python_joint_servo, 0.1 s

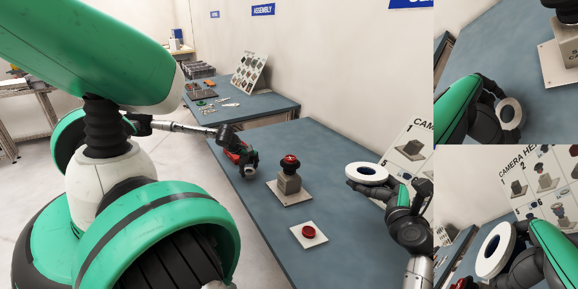R joints 20 47 -7 103 97 -37 42, 580 -205 187, 19 97 -18, 98 -20 -8, 68, tips 17 13 125, 25 89 126, 4 103 125, -12 103 122, -28 101 104. L joints 75 56 -81 112 40 -69 69, 538 182 32, -1 -1 -100, -100 -8 1, 33, tips 15 -13 124, 15 -77 125, 6 -45 62, -10 -43 56, -22 -42 51. Torso joints 220. Base. Camera 18 -399 596, 47 73 -49, 81 -58 -8
right.servo_j([0.357, 0.826, -0.116, 1.803, 1.688, -0.649, 0.731])
right.gripper.move(0.068)
right.move_thumb(0.017, 0.013, 0.125)
right.move_index(0.025, 0.089, 0.126)
right.move_middle(0.004, 0.103, 0.125)
right.move_ring(-0.012, 0.103, 0.122)
right.move_little(-0.028, 0.101, 0.104)
left.servo_j([1.313, 0.969, -1.417, 1.954, 0.704, -1.200, 1.203])
left.gripper.move(0.033)
left.move_thumb(0.015, -0.013, 0.124)
left.move_index(0.015, -0.077, 0.125)
left.move_middle(0.006, -0.045, 0.062)
left.move_ring(-0.010, -0.043, 0.056)
left.move_little(-0.022, -0.042, 0.051)
torso.move(0.220)
base.move(0.000, 0.000, 0.000)

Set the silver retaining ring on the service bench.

right.servo_j([0.356, 0.827, -0.115, 1.804, 1.688, -0.648, 0.731])
right.gripper.move(0.053)
right.move_thumb(0.022, 0.043, 0.118)
right.move_index(0.023, 0.065, 0.125)
right.move_little(-0.028, 0.102, 0.104)
left.servo_j([1.286, 0.957, -1.427, 1.935, 0.670, -1.183, 1.223])
left.gripper.move(0.018)
left.move_thumb(0.016, -0.032, 0.121)
left.move_index(0.017, -0.057, 0.121)
left.move_middle(0.006, -0.044, 0.063)
left.move_ring(-0.011, -0.043, 0.056)
left.move_little(-0.021, -0.042, 0.051)
